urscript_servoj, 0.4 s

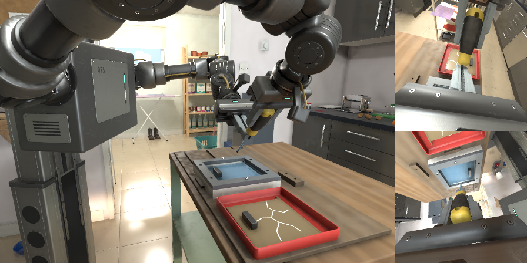R joints 112 31 -109 83 -53 57 47, 551 -130 1117, -28 64 -72, -92 -40 1, 32. L joints 97 21 -97 113 -30 -19 108, 531 -85 1071, 34 -77 -54, -91 -40 0, 5. Torso joints 729. Base. Camera 474 -670 1216, -12 97 -23, 99 12 0
servoj([1.9605, 0.5468, -1.8981, 1.4453, -0.9293, 0.9869, 0.8230]) # right
rq_move(180) # right
servoj([1.6967, 0.3697, -1.6979, 1.9721, -0.5216, -0.3262, 1.8871]) # left
rq_move(244) # left
set_torso([0.729])
set_base([0.000, 0.000, 0.0000])

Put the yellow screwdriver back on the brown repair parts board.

servoj([1.9582, 0.5526, -1.8945, 1.4507, -0.9247, 0.9801, 0.8215]) # right
rq_move(97) # right
servoj([1.6970, 0.3691, -1.6977, 1.9727, -0.5223, -0.3251, 1.8887]) # left
rq_move(255) # left
set_base([0.000, 0.000, 0.0002])
